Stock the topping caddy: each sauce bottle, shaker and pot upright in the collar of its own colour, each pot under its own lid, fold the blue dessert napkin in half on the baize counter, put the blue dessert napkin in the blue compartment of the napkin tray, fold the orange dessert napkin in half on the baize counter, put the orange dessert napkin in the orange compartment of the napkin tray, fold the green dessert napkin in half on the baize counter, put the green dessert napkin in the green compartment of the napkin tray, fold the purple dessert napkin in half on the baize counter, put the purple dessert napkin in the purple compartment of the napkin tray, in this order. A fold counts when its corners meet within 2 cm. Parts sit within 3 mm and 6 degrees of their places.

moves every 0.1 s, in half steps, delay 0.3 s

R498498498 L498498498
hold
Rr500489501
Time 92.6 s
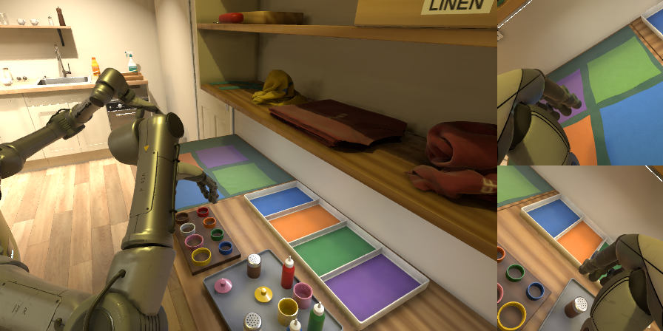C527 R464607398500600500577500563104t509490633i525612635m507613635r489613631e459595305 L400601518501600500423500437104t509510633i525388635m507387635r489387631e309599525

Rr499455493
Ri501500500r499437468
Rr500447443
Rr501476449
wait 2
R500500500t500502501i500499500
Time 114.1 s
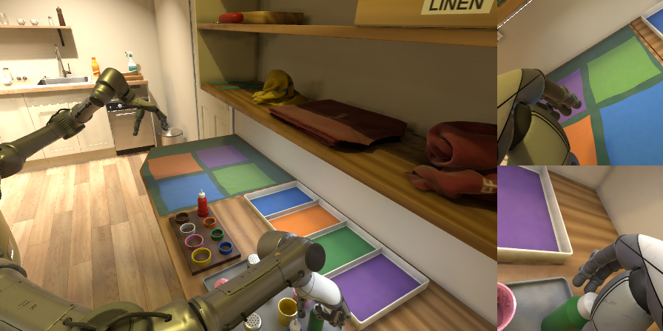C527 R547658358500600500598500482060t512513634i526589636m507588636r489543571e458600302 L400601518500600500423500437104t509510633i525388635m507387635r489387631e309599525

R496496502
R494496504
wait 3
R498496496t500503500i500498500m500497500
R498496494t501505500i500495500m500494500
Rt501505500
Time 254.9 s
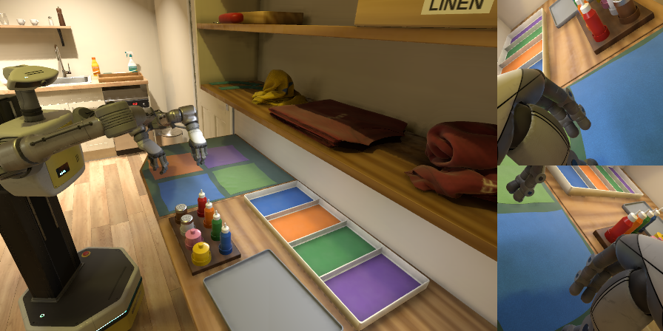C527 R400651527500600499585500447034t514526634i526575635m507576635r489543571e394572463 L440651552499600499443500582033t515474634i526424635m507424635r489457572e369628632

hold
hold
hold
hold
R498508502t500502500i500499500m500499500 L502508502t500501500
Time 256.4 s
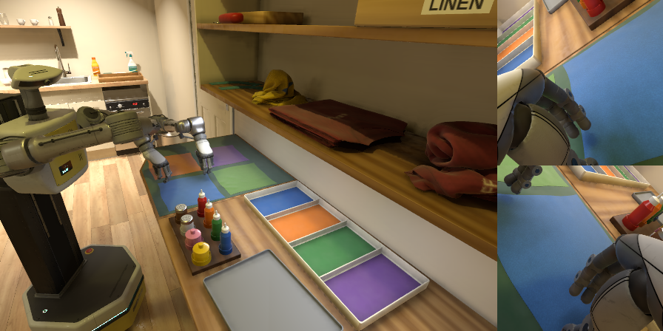C527 R400669532500600499583500445032t515527634i526574635m507575635r489543571e395583471 L446669556499600499445500583032t515473634i526425635m507425635r489457572e368636633

R498502498
L498498498
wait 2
R498500498 L498500498
R498502498 L498504498
R498504498 L498506498
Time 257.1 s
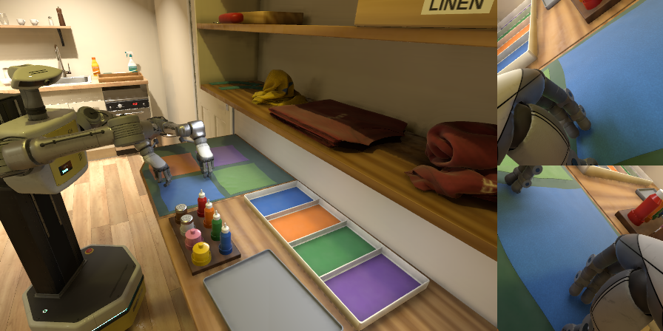C527 R400672532500600499583500445032t515527634i526574635m507575635r489543571e396585472 L446672557499600499444500583032t515473634i526425635m507425635r489457572e368638633

R498504498 L498504498
R498504498 L498504498
R498504498 L498506498
hold
hold
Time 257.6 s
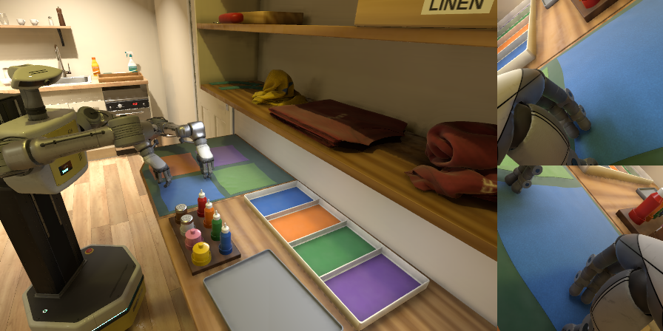C527 R400673532500600499583500445032t515527634i526574635m507575635r489543571e396586472 L446673556499600499445500583031t515473634i526425635m507425635r489457572e367638633

hold
Rt501503500i500497500m500496500 Lt500497500i500503500m500503500
Rt501505500i500495500m500495500 Lt501495500i500504500m500505500
Rm500495500 L498504500i500504500
Rt501506500i500494500m500495500 Lt501495500i500505500m500505500
Rt501505500i500498500m500495500 Lt501495500i500505500m500505500
Rt501505500m500495500 Lt501496500i500506500m500505500
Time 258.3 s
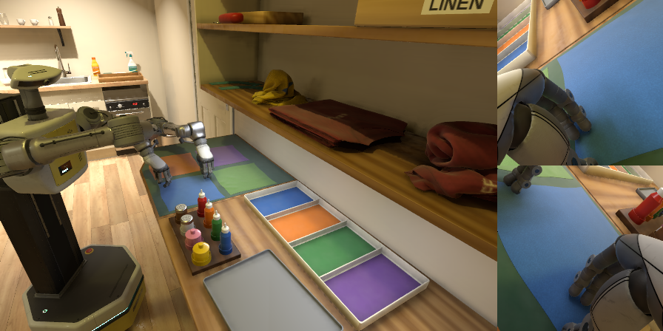C527 R400673532500600499583500445026t515530634i526573636m507570635r489543571e396586472 L446673556499600499445500583027t515471634i526427635m507429635r489457572e367639633

Rt501505500m500495500 Lt501496500i500501500m500505500
Rt501506500m500495500 Lt501496500m500505500
Rt501506500m500495500 Lt501496500m500505500
R500504498t501507500m500495500 L498506500t501496500m500505500
Rt501508499m500494500 Lt501496500m500505500
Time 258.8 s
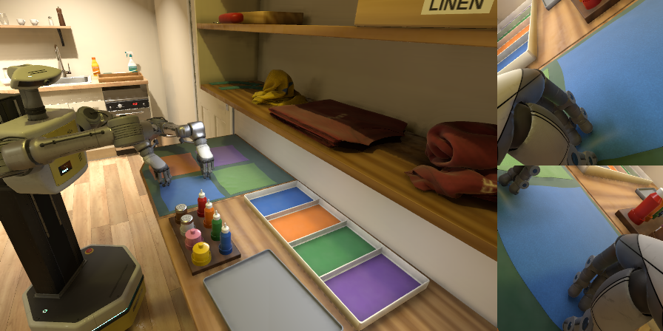C527 R400673532500600499583500445017t516534635i526573636m507563635r489543571e396586472 L446673556500600499444501583016t516465634i526429636m507437635r489457572e367639633

Rt501503499m500494500 Lt501496500m500505500
Rm500494500 Lt501495500m500506500
Rt501505499i500498500m500499500 Lt501494499m500504499
R500502498t501510498i499496499m499499498r500500499 Lt501493499m500500499
Rt502514496i499494498m499497497r500500497 L498506500t501496499i500503500m500503499
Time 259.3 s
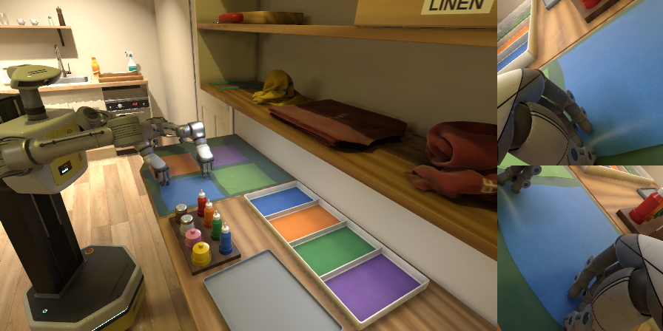C527 R399673533500600500584500445010t516537635i526571636m507555636r489543571e396586472 L446673556500600499445501583010t516462635i526428636m507443636r489457572e367639633

R500504498t501514495i499494498m499495497 Lt501492498i499505499m499504499r500500498
Rt501509497r500500497 Lt501490496i499507498m499506497r500500497
Rt500506498m500497499r500500497 Lt501490496i499507498m499506497r500500497
Rt500505499r500500497 Lt500492497r500500497
Rt500505498r500500497 Lt500495498r500500497
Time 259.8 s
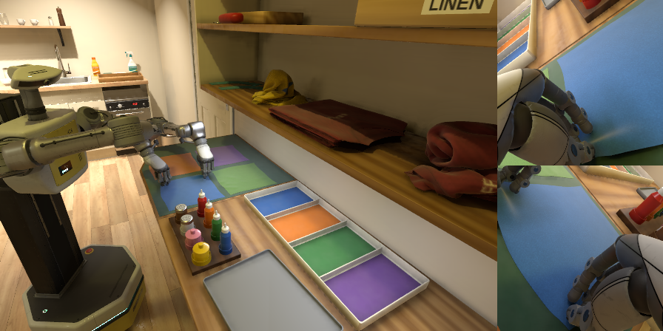C527 R400673532500600499583500445000t518548632i525565634m506553634r489544568e396586472 L446673556499600499445501583000t518455634i526431635m506447635r489457570e368639633

Rt500504499r500501497 Lt500495498r500500497
Rt500504499m500497499r500501497 Lt500495498r500500497
Rt500503499r500501497 Lt500495498r500499497
Rt500503498r500501498 Lt500496499r500499497
Rt500503498i500499500 Lt500496499r500499497
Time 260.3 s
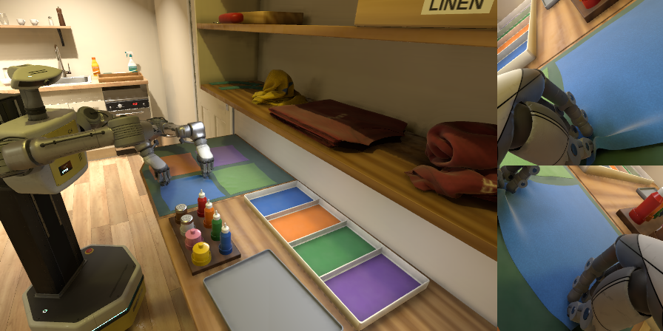C527 R400673532500600499583500445000t519550632i525564634m507553634r489544563e396586472 L446673556499600499445501583000t518452632i525434635m506448634r489457565e367639633

Rt500503499m499497499r500502499 Lt500495499
Rt500503499 Lt500495498r500499498
Rt499494502i501502501m500500501r500498511 Lt500491497i499505499m500506498r500498499
Rt499497502i501500501m501499501r500497511 Lt501483492i499509497m499510495
R498498498i501499501 L498498498500500500500t501482492i499509497
